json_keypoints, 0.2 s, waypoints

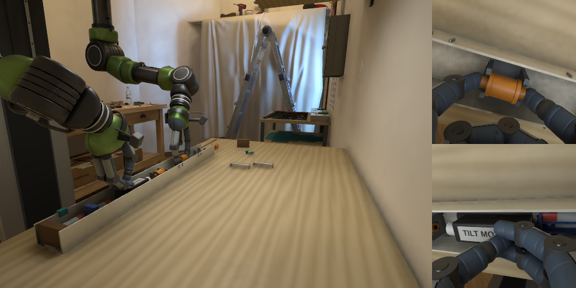R 415 -110 49, 0 30 -95, 0 -95 -30, 0, tips 0 0 142, 12 -1 144, -12 -1 144. L 404 138 40, 0 0 -100, 21 -98 0, 11, tips 0 25 145, 12 -28 149, -12 22 98. Base. Camera 781 -494 246, -37 90 -22, 93 38 0
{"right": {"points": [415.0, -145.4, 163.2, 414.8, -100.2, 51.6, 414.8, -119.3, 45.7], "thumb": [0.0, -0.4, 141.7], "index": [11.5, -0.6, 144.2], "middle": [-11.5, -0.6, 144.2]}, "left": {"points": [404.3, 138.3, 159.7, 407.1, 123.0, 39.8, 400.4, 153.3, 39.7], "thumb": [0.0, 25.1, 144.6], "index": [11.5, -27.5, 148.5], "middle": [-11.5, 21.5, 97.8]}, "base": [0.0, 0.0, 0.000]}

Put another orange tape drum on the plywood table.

{"right": {"points": [414.4, -144.3, 154.6, 413.7, -99.9, 42.7, 413.6, -119.0, 36.9], "thumb": [0.0, 17.7, 131.2], "index": [11.5, -14.1, 137.0], "middle": [-11.5, -14.9, 136.6]}, "left": {"points": [405.4, 137.7, 180.4, 406.9, 127.8, 60.4, 402.6, 147.3, 60.4], "thumb": [0.0, 21.6, 143.7], "index": [11.5, -22.1, 148.1], "middle": [-11.5, 21.4, 97.8]}, "base": [-0.1, 0.0, 0.000]}
